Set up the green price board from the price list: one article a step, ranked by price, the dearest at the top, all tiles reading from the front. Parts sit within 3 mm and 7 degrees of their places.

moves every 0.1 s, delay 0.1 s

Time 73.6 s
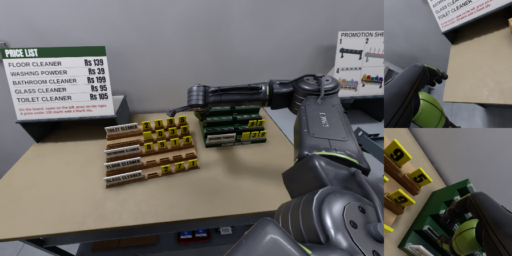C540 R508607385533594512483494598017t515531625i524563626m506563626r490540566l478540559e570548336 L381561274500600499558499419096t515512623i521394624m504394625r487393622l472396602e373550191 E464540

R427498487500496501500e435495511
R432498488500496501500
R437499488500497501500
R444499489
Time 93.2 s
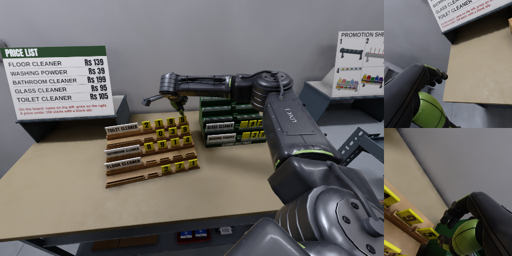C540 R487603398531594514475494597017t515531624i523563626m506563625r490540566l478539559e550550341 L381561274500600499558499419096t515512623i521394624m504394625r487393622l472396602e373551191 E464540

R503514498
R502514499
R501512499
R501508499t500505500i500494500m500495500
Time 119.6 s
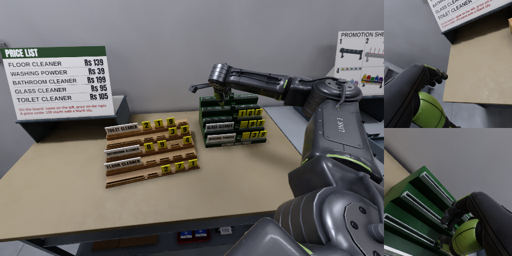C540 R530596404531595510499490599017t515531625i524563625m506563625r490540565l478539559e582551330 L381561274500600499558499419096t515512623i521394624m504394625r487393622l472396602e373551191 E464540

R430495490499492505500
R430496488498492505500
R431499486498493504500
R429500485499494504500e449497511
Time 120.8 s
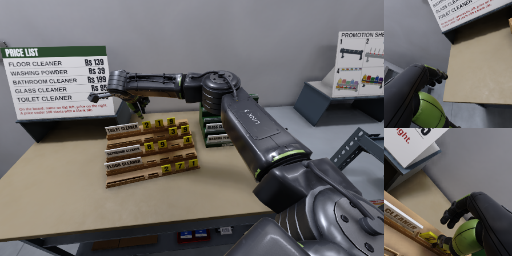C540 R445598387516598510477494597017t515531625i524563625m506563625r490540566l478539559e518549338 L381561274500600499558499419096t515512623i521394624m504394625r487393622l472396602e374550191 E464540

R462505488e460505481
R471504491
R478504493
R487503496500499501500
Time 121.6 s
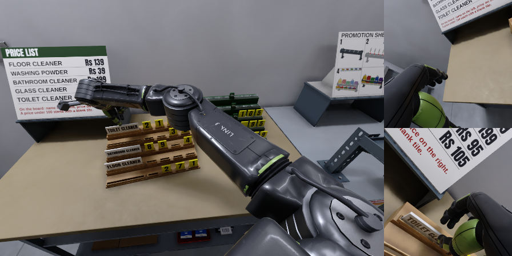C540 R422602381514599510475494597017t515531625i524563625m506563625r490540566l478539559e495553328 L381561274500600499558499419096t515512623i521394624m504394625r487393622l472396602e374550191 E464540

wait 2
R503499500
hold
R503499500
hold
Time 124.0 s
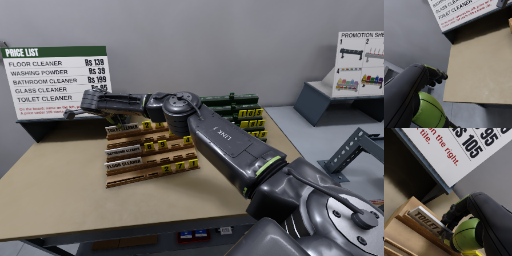C540 R422610381515598510475494597001t515538625i524554625m506554625r490540565l478539559e495557328 L381561274500600499558499419096t515512623i521394624m504394625r487393622l472396602e374550191 E464540

R502487499r500500497l501500498
R504474500m499494497l501500498
R511462503r500500497l500500498
R522459505r500500497l500500498e520475511
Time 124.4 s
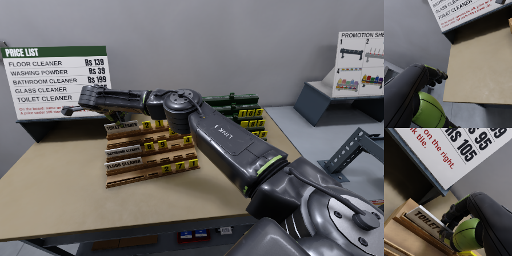C540 R423605381515598510475494597001t515539624i524555626m506555626r491540561l479539555e496555328 L381561274501600499558499419096t515512623i521394624m504394625r487393622l472396602e374550191 E464540

R540463510500501500500
R556474513500502500500r499501498l500501498
R567486515499503500500
R571494514499503500500e564495518
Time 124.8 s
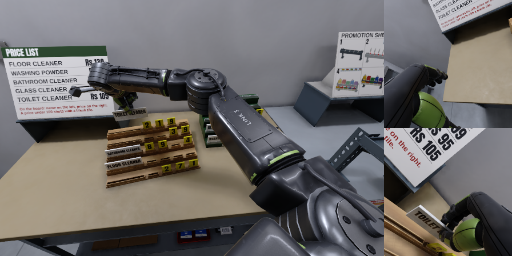C540 R438591385515598510476493597001t515539624i524555626m506554625r490540558l479540553e512545336 L381561274501600500558499419096t515512623i521394624m504394625r487393622l472396602e374550191 E464540

R573499514499503500500r500501499l500501499e566497512
R573503514499503500500e566501506
R573506514500503500500e563505501
R573507514500503500500i498495498m500495498r500501499l500501499
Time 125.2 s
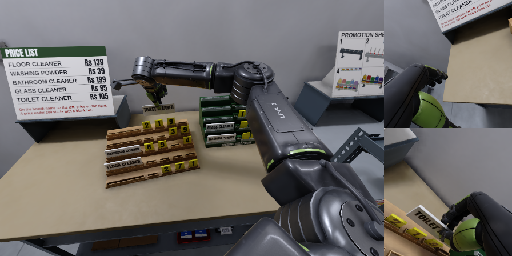C540 R468590391515599509480494598001t515539624i524555626m506554625r490541557l478541552e540544341 L381561274501600499558499419096t515512623i521394624m504394625r487393622l472396602e373550191 E464540

R574508514500503500500
R572510514499503499500
R568511514500503499500
R563511513500502500500e543508483
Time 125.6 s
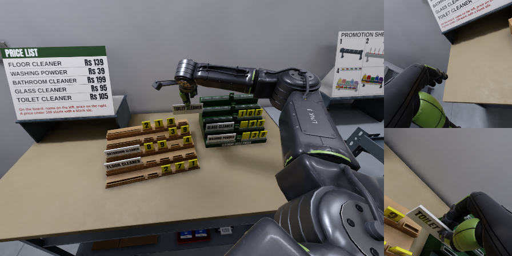C540 R495593397515598509484493598001t515539624i523555625m506554626r490542556l478542551e566548338 L381561274500600499558499419096t515512623i521394624m504394625r487393622l472396602e373550191 E464540

R554510511500501500500e536506483
R546510509500501500500e528505485
R538510507e521507488
R530508506500501500500e515506491
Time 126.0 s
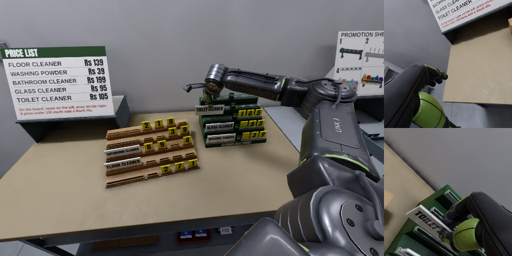C540 R522599403515598508486494599001t515539624i523555625m507554626r490542556l478542551e582552331 L381561274500600499558499419096t515512623i521394624m504394625r487393622l472396602e373550191 E464540

R520506504
R512504502
R505502500
hold
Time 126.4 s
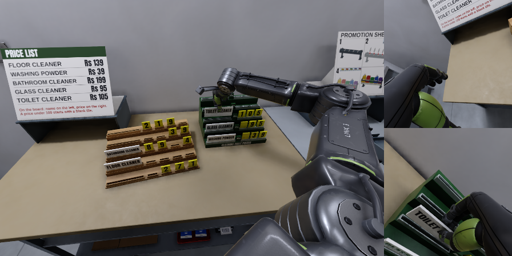C540 R531603405515599508487494599001t515539624i523555625m507554626r490542556l478542551e587554328 L381562274500600499558499419096t515512623i521394624m504394625r487393622l472396602e373551191 E464540

hold
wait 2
R499498498
R498498498
hold
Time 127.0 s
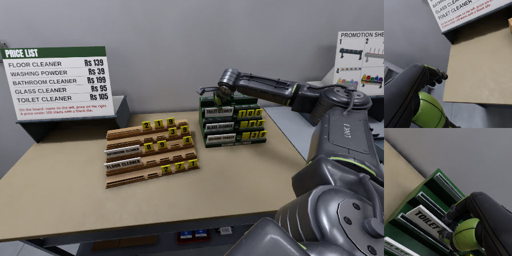C540 R532603405515598508487494599001t515539624i523555625m507554626r490542556l478542551e587554327 L381562274500600499558499419096t515512623i521394624m504394625r487393622l472396602e373550191 E464540

hold
hold
R500499499501500498500
R499501498502499495500
R498502498501498494500
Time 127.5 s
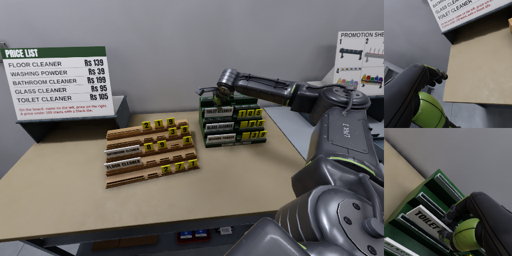C540 R531603405517598509487493599001t515539624i523555625m507554626r490542556l478542551e586554328 L381562274500600499558499419096t515512623i521394624m504394625r487393622l472396602e373550191 E464540

R498503498
R499504499501499498500
R501505499
R500504498500500500500
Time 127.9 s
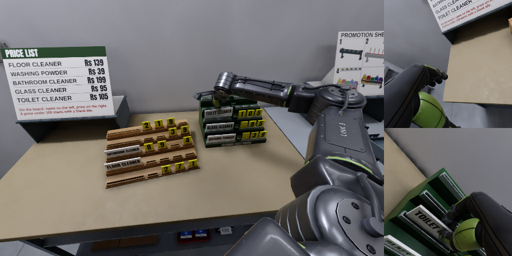C540 R531605405522597510485493599001t515539624i523555625m507554626r490542556l478542551e585554329 L381562274500600499558499419096t515512623i521394624m504394625r487393622l472396602e373550191 E464540

R498503498
R497502498
R499503499500500501500
R501504499500500503500
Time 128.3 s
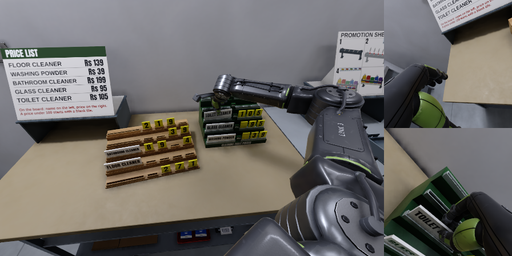C540 R530607405522597510485493599001t515539624i523555625m507554626r490542556l478542551e585555329 L381562274500600499558499419096t515512623i521394624m504394625r487393622l472396602e373550191 E464540

R503504499500500504500
R503503499500500505500
R502501499
hold
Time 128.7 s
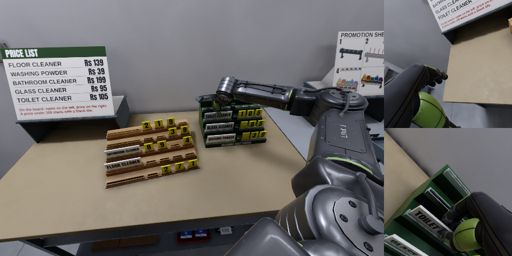C540 R531610405516598510485492599001t515539624i523555625m507554626r490542556l478542551e586556328 L381562274500600499558499419096t515512623i521394624m504394625r487393622l472396602e373550191 E464540

hold
Rt500505498i500498499m500497498
Rt500501500i500499500m500499500
R500498498t500498500i500502500m500502500
R500496497t500496500i500504500m500504500
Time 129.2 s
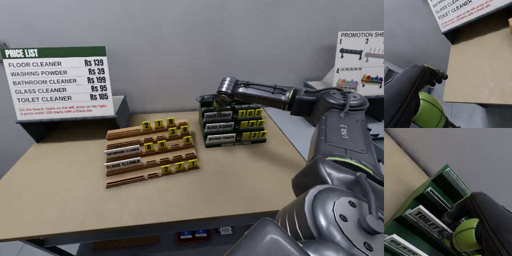C540 R531610405516598510485492599002t515538625i523555626m507555626r490542556l478542551e587556327 L381562274500600499558499419096t515512623i521394624m504394625r487393622l472396602e373550191 E464540

R499486497t500495500i500506500m500507500r500499502l500499501
R495478496m500505500r500499504l501498503
R478478488500499499500i500502500r500497505l501498506
R460483478500498497500t500498500i500502500m500502500r500499506l500499504e479490513
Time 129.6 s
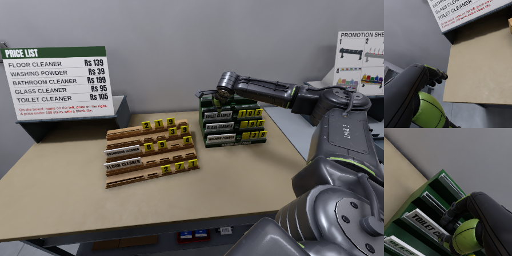C540 R530605404516598510485492599012t514533625i523560626m507561626r490541558l478541552e587555327 L381562274500600499558499419096t515512623i521394624m504394625r487393622l472396602e373550191 E464540

R444487470500498496500
R436492466500498495500r500501503l500500502
R433500463500497494500r500500502
R436508463500497494500r500500502e447493519
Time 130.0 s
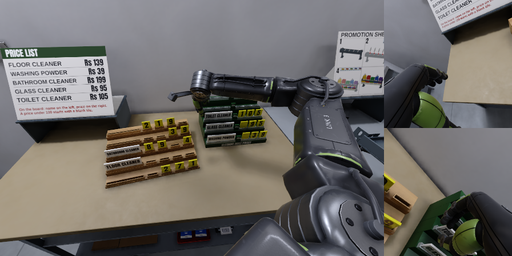C540 R505599391522597511482493598016t514531625i523562626m507563626r490540564l478540557e575551334 L381561274500600499558499419096t515512623i521394624m504394625r487393622l472396602e373550191 E464540

R440515463501497495500r500500502l500500502e444497516
R446516466501497496500e446500511
R454516470500498497500
R461514474500499497500l501499501
